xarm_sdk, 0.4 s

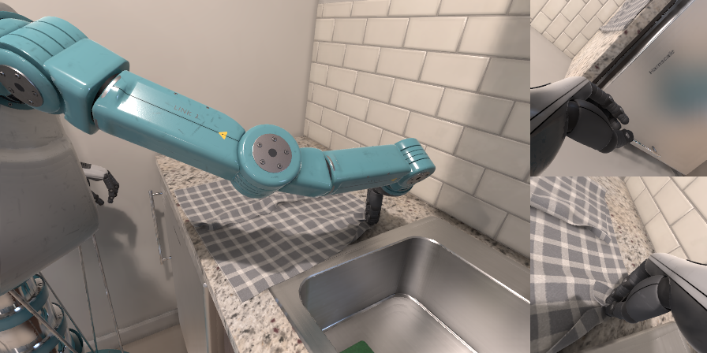R 391 -709 927, -1 0 -100, 100 8 -1, 0, tips 14 39 125, 21 50 125, 4 43 122. L 307 32 855, 12 -13 -98, -66 73 -18, 10, tips 15 -34 124, 21 -59 125, 4 -60 125. Camera -243 -619 1324, 85 25 -46, 30 -95 5
right.set_servo_cartesian([391.1, -709.4, 926.9, -179.7, 0.1, 94.9])
right.set_gripper_position(0)
right.move_thumb(13.7, 39.2, 125.0)
right.move_index(21.0, 49.8, 125.5)
right.move_middle(3.6, 43.2, 121.8)
left.set_servo_cartesian([307.4, 31.6, 855.4, -169.8, -0.1, -138.0])
left.set_gripper_position(87)
left.move_thumb(15.1, -34.4, 124.2)
left.move_index(20.8, -58.9, 125.4)
left.move_middle(4.2, -59.5, 124.9)

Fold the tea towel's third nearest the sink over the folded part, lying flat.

right.set_servo_cartesian([395.8, -704.6, 941.6, -179.7, 0.0, 94.8])
right.move_thumb(19.1, 71.7, 108.8)
right.move_index(18.7, 28.1, 114.9)
right.move_middle(4.6, 40.2, 120.5)
left.set_servo_cartesian([307.5, 31.2, 855.3, -169.8, -0.1, -138.0])
left.set_gripper_position(88)
left.move_thumb(15.2, -34.5, 124.2)
left.move_index(21.0, -58.7, 125.2)
left.move_middle(4.3, -59.7, 125.0)
